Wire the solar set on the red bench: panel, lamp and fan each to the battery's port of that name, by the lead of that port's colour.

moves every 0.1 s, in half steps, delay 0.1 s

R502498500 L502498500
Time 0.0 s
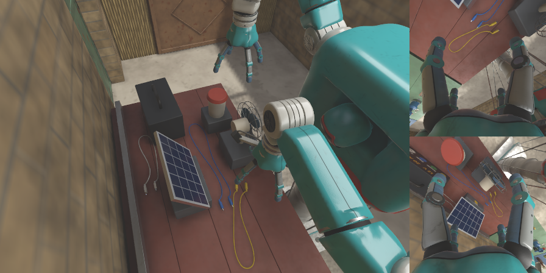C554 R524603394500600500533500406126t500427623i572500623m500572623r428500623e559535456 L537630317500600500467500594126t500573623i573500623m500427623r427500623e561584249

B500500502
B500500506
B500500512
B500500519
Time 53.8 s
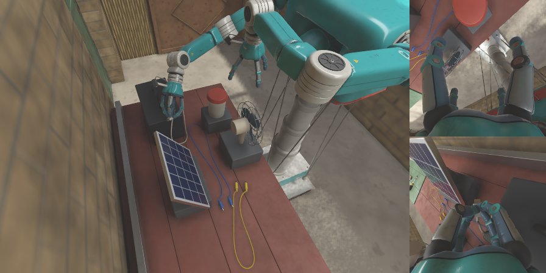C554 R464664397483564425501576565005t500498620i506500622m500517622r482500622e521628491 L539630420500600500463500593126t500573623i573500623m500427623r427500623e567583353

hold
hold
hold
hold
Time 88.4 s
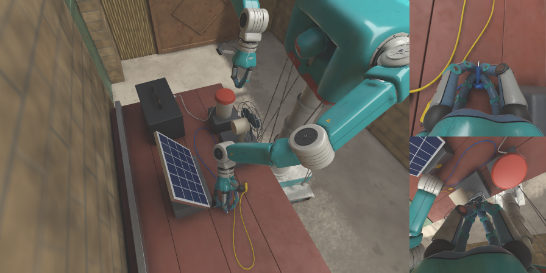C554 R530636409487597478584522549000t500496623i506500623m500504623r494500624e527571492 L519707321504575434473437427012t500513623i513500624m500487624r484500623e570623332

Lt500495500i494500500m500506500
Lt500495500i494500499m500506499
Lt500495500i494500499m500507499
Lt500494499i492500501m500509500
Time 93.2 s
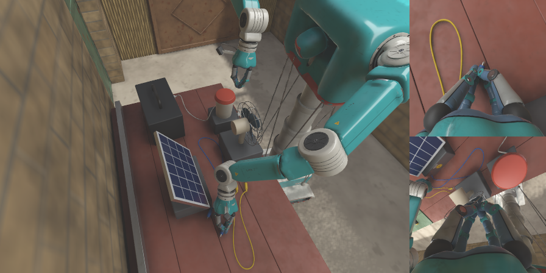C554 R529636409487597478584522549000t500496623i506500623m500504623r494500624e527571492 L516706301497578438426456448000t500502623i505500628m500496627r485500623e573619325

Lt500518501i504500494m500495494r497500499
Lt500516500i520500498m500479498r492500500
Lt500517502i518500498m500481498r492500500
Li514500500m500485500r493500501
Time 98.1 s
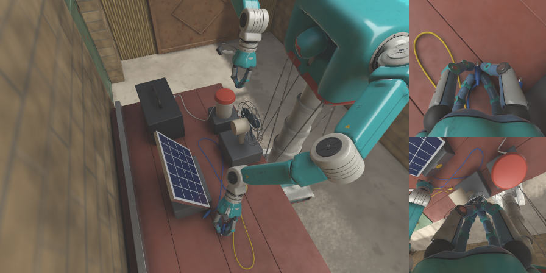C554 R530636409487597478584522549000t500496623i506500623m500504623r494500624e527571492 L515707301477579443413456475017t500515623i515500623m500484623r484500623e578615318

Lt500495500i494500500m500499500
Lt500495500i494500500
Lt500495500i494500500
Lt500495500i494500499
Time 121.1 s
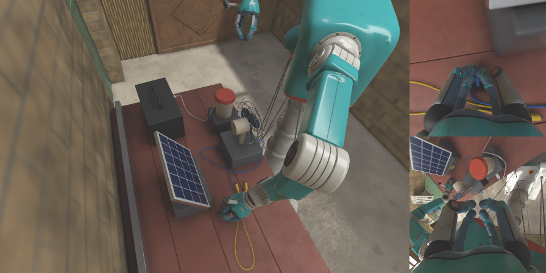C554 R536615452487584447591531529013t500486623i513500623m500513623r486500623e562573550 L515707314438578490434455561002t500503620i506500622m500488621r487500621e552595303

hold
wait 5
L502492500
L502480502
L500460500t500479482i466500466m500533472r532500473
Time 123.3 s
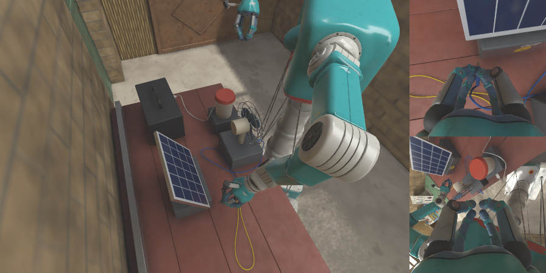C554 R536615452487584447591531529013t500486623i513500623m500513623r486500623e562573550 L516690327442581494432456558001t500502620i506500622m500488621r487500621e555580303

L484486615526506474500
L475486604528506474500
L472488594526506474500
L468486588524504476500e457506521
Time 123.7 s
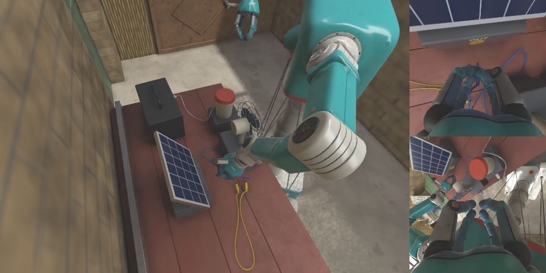C554 R536615452487584447591531529013t500486623i513500623m500513623r486500623e562573550 L512688351459590512426459553001t500502620i506500622m500488621r487500621e549582305

L466484589523504478500
L460484593519504479500
L458484597517502481500
L455484605513500485500
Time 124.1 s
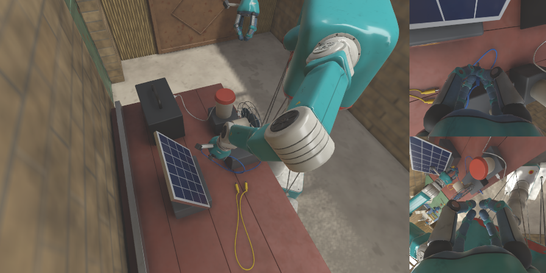C554 R536615452487584447591531529013t500486623i513500623m500513623r486500623e562573550 L504686372474593528421463550001t500502620i506500622m500488621r487500621e537584313

L455484607505498492500
L453484609498496498500
L453484611492492505500
L454488615485490511500t500483487i470500474m500528479r528500479
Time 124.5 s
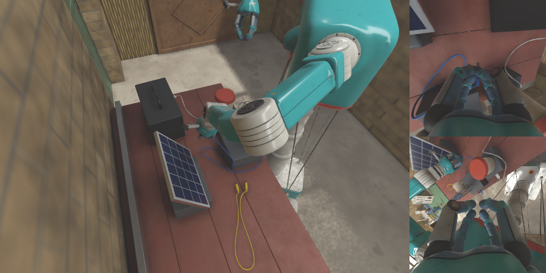C554 R536615452487584448591531529013t500486623i513500623m500513623r486500623e562573550 L494683395479593529419467547001t500502620i506500622m500488621r487500621e521590327

L456494617477488518500t500480484i467500469m500531475r531500475
L462502617472484526500t500483487i470500474m500527479r528500479
L468508618468482530500
L474516620464482533500t500480484i467500469m500530475r531500475
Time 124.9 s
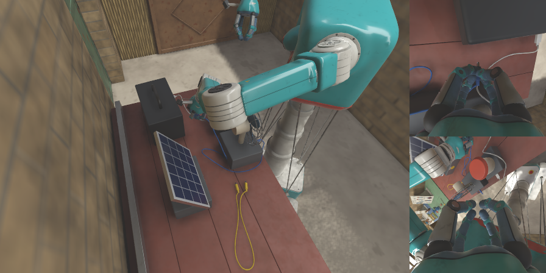C554 R536615452487584447591531529013t500486623i513500623m500513623r486500623e562573550 L484684420463592510419463545001t500502620i506500622m500488621r487500621e507600356

L478524620464482535500t500478482i465500465m500533471r534500471
L481536610468484532500t500477480i464500462m500534469r535500469
L481546598474486526500
L474544562483490517500
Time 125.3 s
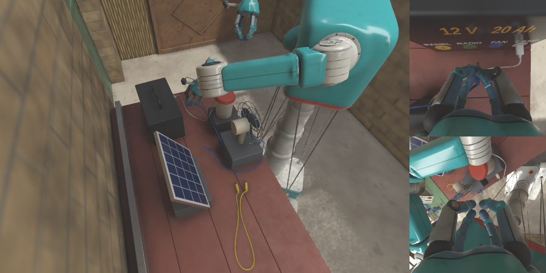C554 R536615452487584447591531529013t500486623i513500623m500513623r486500623e562573550 L478690444443580482423456546000t500502620i506500622m500488621r487500621e509613395

L470536528491494509500
L478522505496498504500
hold
Lt500479482i466500466m500532472r533500472
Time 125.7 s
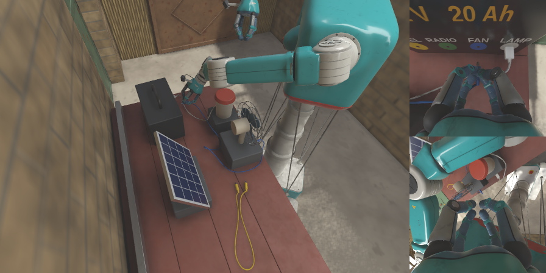C554 R536615452487584447591531529013t500486623i513500623m500513623r486500623e562573550 L473697450440575474423454545000t500502620i506500622m500488621r487500621e514618403

Lt500484488i471500476m500526481r526500481
L498498498i472500476m500525481
L485498493
L473498490502498500500
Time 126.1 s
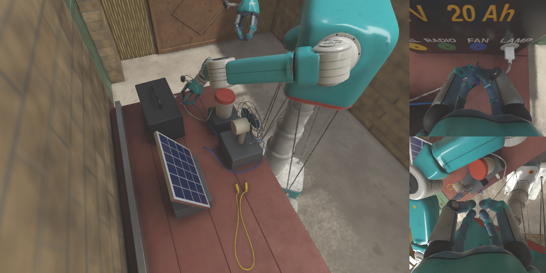C554 R536615452487584447591531529013t500486623i513500623m500513623r486500623e562573550 L472697450439575475424454545000t500502620i506500622m500488621r487500621e514618403

L471498488
L479498491
L488496495
L492494495
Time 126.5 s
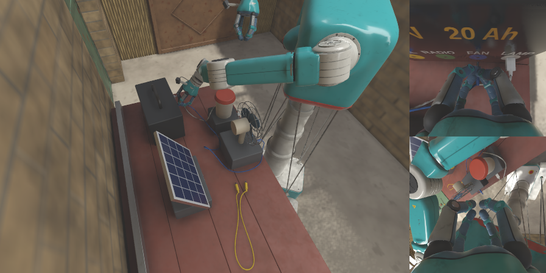C554 R536615452488584447591531529013t500486623i513500623m500513623r486500623e562573550 L467698448440576474423454544000t500502620i506500622m500488621r487500621e513618402

L494496496
L496496496
L498498498
L498496498
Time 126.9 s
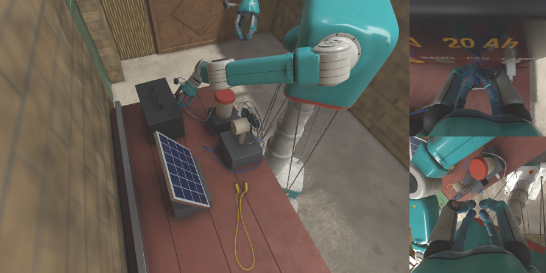C554 R536615452487584447591531529013t500486623i513500623m500513623r486500623e562573550 L465698447440576475423454544000t500502620i506500622m500488621r487500621e513618402

hold
hold
L496496496
L492496495
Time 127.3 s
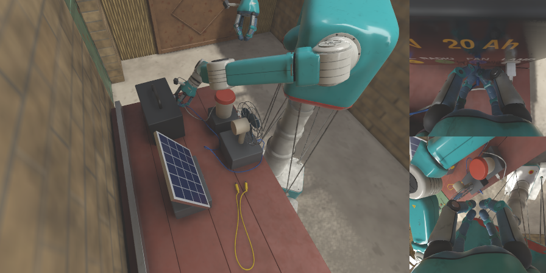C554 R536615452487584447591531529013t500486623i513500623m500513623r486500623e562573550 L465698447440576475423454544000t500502620i506500622m500488621r487500621e513618401

L490496495t500482486i468500472m500529477r529500477
L487496493t500480483i466500467m500532473r532500473
L483498491t500478480i464500462m500534469r535500469
L481498489
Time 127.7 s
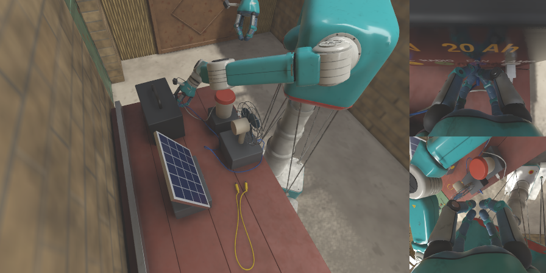C554 R536615452487584447590531529013t500486623i513500623m500513623r486500623e562573550 L464698447440576475423454544000t500502620i506500622m500488621r487500621e513618401

L481496489
hold
hold
L494498494t500478481i464500463r534500469
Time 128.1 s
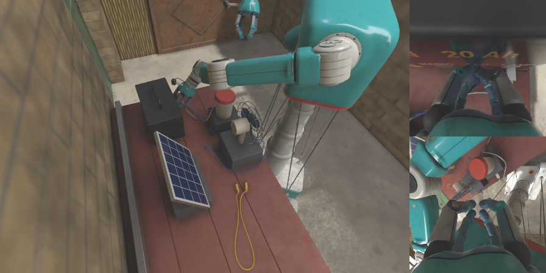C554 R536615452487584447590531529013t500486623i513500623m500513623r486500623e562573550 L463698446440576475423454544000t500502619i506500622m500488621r487500621e513618401

L498498496t500486489i473500476m500527480r527500480
L500498498t500504499i494500493m500508495r509500494
L502498500t500517503i512500500m500493501r495500501
L504498500t500518504i514500501m500491502r492500502
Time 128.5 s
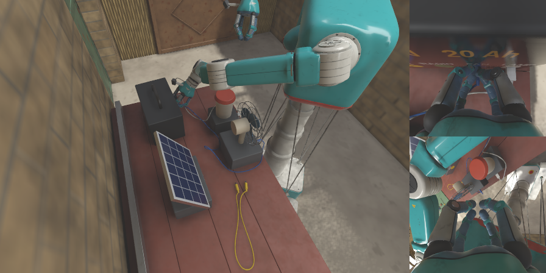C554 R536615452487584447591531529013t500486623i513500623m500513623r486500623e562573550 L463698446440576475423454544003t500504619i507500621m500488621r487500621e513618401

L506496502m500490502r492500502
L510492501i511500503m500492503r493500502
L512482503t500509502i510500502m500495501r495500501
L520466507t500516501i516500501m500490500r489500500
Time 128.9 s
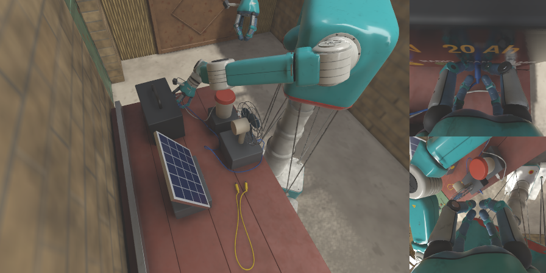C554 R536615452488584447591531529013t500486623i513500623m500513623r486500623e562573550 L465697447440576475423454544028t500519623i520500623m500478623r479500623e513617401

L529452512t500505500i504500500m500498500r497500500
L535444514t500508500i508500500m500491500r491500500e488462501
L537436512500502500500t500512500i513500500m500486500r486500500
L531430488502516498500t500514500i514500500m500485500r485500500
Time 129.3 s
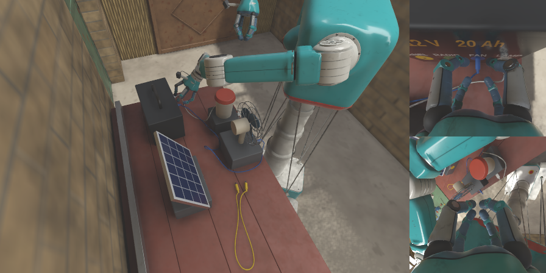C554 R536615452487584447591531529013t500486623i513500623m500513623r486500623e562573550 L471687449439576475423453544045t500530624i529500624m500471624r471500624e510609400

L525428456504530494500
L521432422506540498500
L521442402508544503500t500494500i494500500m500506500r506500500
L524460388511548507500t500488500i488500500m500512500r512500500
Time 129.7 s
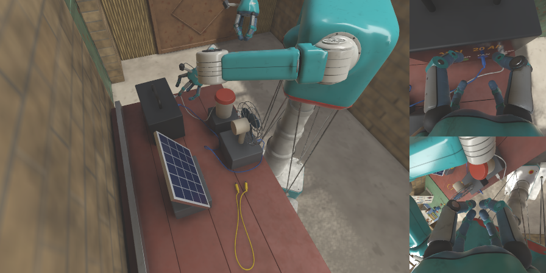C554 R536615452488584447591531529013t500486623i513500623m500513623r486500623e562573550 L476673438436577493435452560070t500542624i541500624m500459623r459500623e504595375

L526472382511550511500t500487500i488500500m500512500r512500500
L528486378509548513500t500487499i487500499m500513499r513500499
L530494378507546516500t500487499i487500499m500513499r513500499
L532502380503546518500t500495498i493500498m500507498r507500498
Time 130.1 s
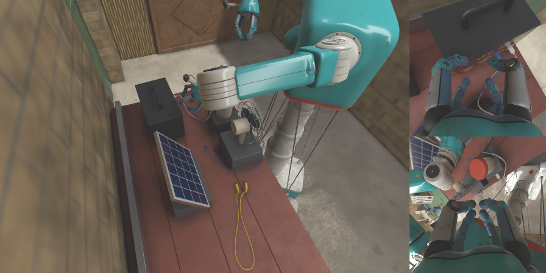C554 R536615452488584447591531529013t500486623i513500623m500513623r486500623e562573550 L481668414432570522465443574041t500527623i528500623m500472623r472500623e513588339

L532506382501544518500t500486494i480500491m500520491r520500491
L533510390499540514500t500497500i496500500m500504500r504500500
L533512398497538512500t500491497i487500495m500513495r513500495
L530514410495534510500t500504503i506500504m500494504r494500504
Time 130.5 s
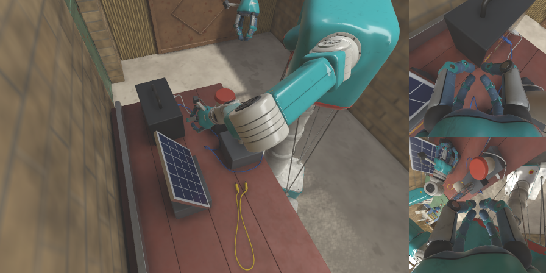C554 R536615452488584447591531529013t500486623i513500623m500513623r486500623e562573550 L488670389435563543496441580017t500516621i515500620m500486620r485500620e534584315

L527514420493530509500t500496499i494500498m500506498r506500498
L525514432492526507500t500488494i483500491m500517491r517500491
L524514440494524504500t500499500i498500500m500502500r502500500
L522512446494522504500t500507504i509500505m500490505r491500505
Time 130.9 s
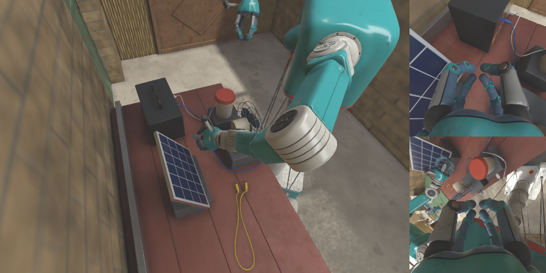C554 R536615452488584447591531529013t500486623i513500623m500513623r486500623e562573550 L494674373442562553517445582003t500509618i507500617m500493617r493500617e546582307

L523510452492520503500t500510505r488500506
L521510456492518501500
L519510459492518501500i504500501
L523512456492518501500m500499500
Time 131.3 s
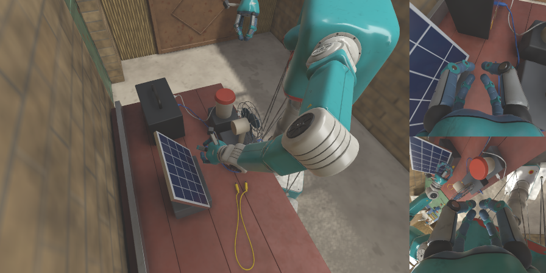C554 R536615452487584447591531529013t500486623i513500623m500513623r486500623e562573550 L499677363449564558529450582024t500519623i518500623m500482623r482500623e550580305

L527514454492518499500
L531516452490522497500
L535518448488524495500
L542520441487528493500
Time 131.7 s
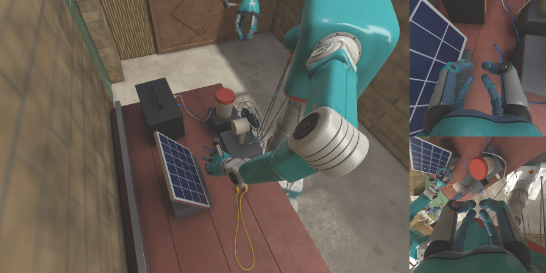C554 R536615452487584447591531529013t500486623i513500623m500513623r486500623e562573550 L505681352459569560541455580024t500519623i519500623m500481623r482500623e553578305

L548522439487532491500
L554522440485534491500
L558524446487536489500e492500505
L555522460491532489500e477502510
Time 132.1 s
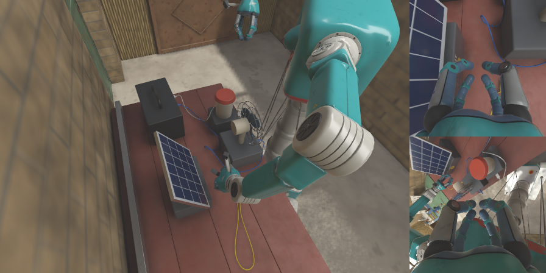C554 R536615452487584447591531529013t500486623i513500623m500513623r486500623e562573550 L516687339478577560556460573024t500519623i519500623m500481623r482500623e553578305

L545518477495528492500e469504514
L541526487500532496500e463518515
L538534495502534498500e463532515
L528524498502522498500
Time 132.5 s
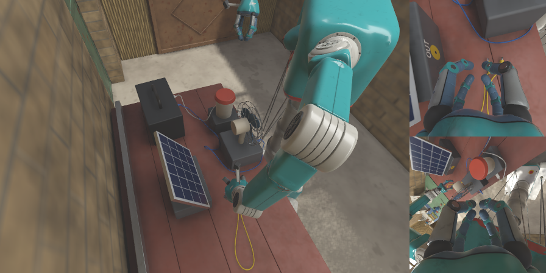C554 R536615452487584447591531529013t500486623i513500623m500513623r486500623e562573550 L526693335496579561570458558024t500519623i519500623m500481623r482500623e545581308

hold
hold
hold
L505508510500486498500
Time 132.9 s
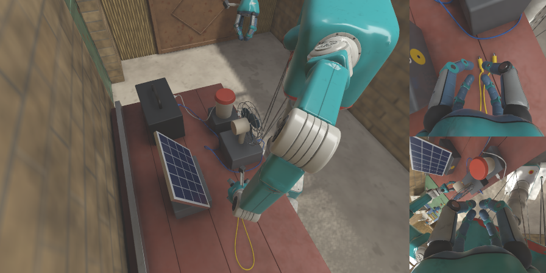C554 R536615452487584447591531529013t500486623i513500623m500513623r486500623e562573550 L529695335501579561573458553024t500519623i519500623m500481623r482500623e544582308

L509522519500472498500
L514532523500472498500
L513534521500478500500
L509536517500486500500
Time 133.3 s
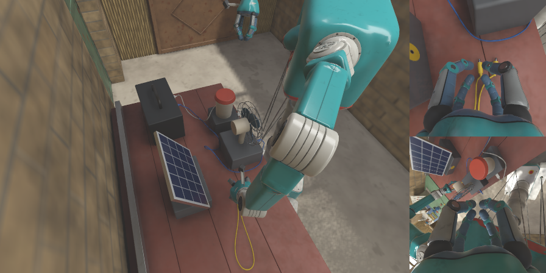C554 R536615452487584447591531529013t500486623i513500623m500513623r486500623e562573550 L530701339492579561563457565024t500519623i519500623m500481623r482500623e544588308

L503532512
L498520506
L500508502
L500502500
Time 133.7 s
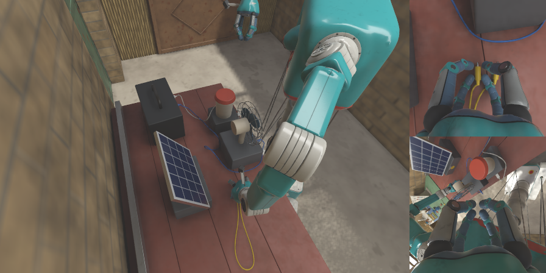C554 R536615452487584447591531529013t500486623i513500623m500513623r486500623e562573550 L530707341489579561560456567024t500519623i519500623m500482623r482500623e542593308

L502502500r499500500
hold
Lm500498501r498500501
Lt500495500i496500500m500502501r502500501
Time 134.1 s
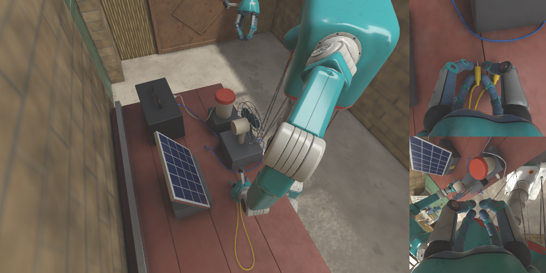C554 R536615452487584447591531529013t500486623i513500623m500513623r486500623e562573550 L531707341489579560560457567023t500519623i519500623m500483622r483500622e542593308

Li495500500m500503501r503500501
Lt500495500i495500500m500504501r504500501
Lt500494500i495500500m500498500r498500500
Lt500495500i495500500r498500500
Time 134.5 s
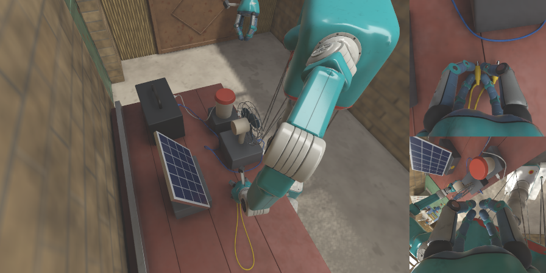C554 R536615452487584447591531529013t500486623i513500623m500513623r486500623e562573550 L531707341489579560560457568016t500514623i515500623m500485623r485500624e543593308

Lt500495500i495500500
Lt500494500i494500500
Lt500495500i494500500
Lt500494500i494500500
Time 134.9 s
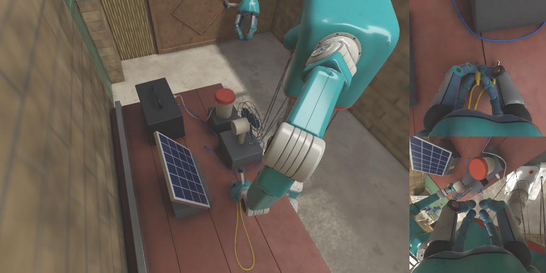C554 R536615452487584447591531529013t500486623i513500623m500513623r486500623e562573550 L531707341489579560560457567011t500508624i509500624m500484622r484500623e542593308

Lt500499499i492500501
Lt500492495i488500493m500508497r508500496
Lt500491495i488500492m500509497r510500496
L502502500
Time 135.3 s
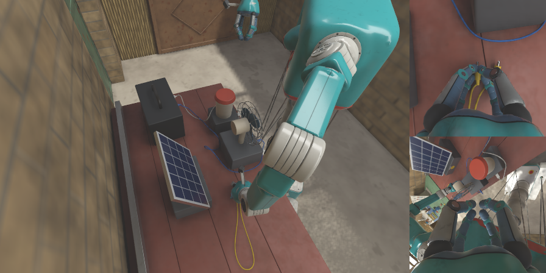C554 R536615452487584447591531529013t500486623i513500623m500513623r486500623e562573550 L530707341489579561560457567008t500506623i507500626m500485622r485500622e542593308

L502502498
L502502498r508500497
Li488500493m500507497
Lt500491495i486500492m500508496r510500495
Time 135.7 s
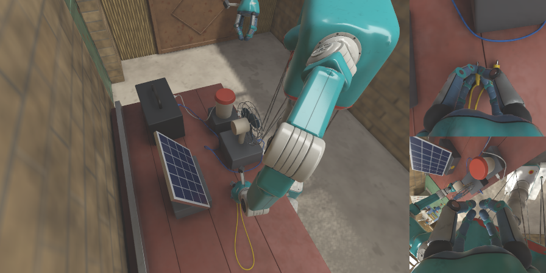C554 R536615452487584447591531529013t500486623i513500623m500513623r486500623e562573550 L530707341489579561560457567006t500505623i507500624m500486622r486500622e542593308

Li485500492m500510496r511500495
Lt500490494i484500491m500511495r512500494
Lt500492496i487500493m500507497r509500496
L502502500t500493497i489500494r507500497
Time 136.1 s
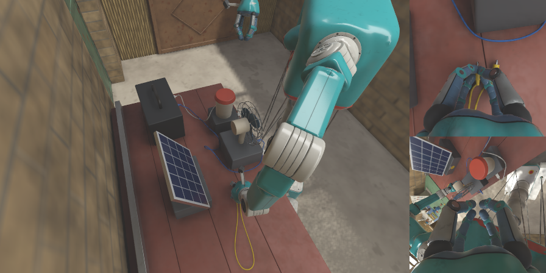C554 R536615452487584447591531529013t500486623i513500623m500513623r486500623e562573550 L530707341489579561560457567005t500505623i507500624m500486622r486500622e542593308

Lt500493496i488500493r508500496
Lt500493496i489500494m500506497r508500497
L502494500
L502482500i488500493m500507497
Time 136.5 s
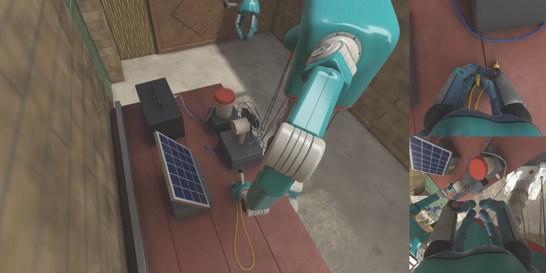C554 R536615452487584447591531529013t500486623i513500623m500513623r486500623e562573550 L530707341489579561560457567006t500505623i507500624m500486622r486500623e543593308

L500460500t500492495i487500492m500508496r510500495
L500444500t500491495i485500491m500510495r511500494
L502440500t500490495i484500491m500511495r512500494
L502448500t500490494i483500490m500512494r513500493
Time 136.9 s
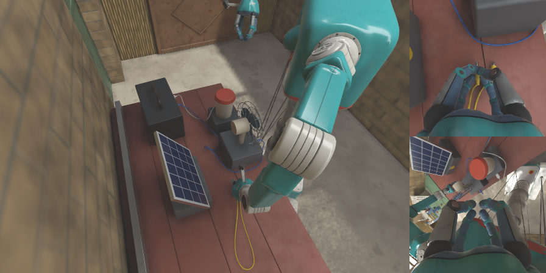C554 R536615452487584447591531529013t500486623i513500623m500513623r486500623e562573550 L530699341489579560560457568005t500504623i507500624m500486622r487500622e547583306

L500468500t500489494i482500489m500513493r513500493
Lt500489493i480500487m500514492r514500492
Lt500488492i479500486m500516491r515500491
Lt500488492i478500485m500517491r517500490
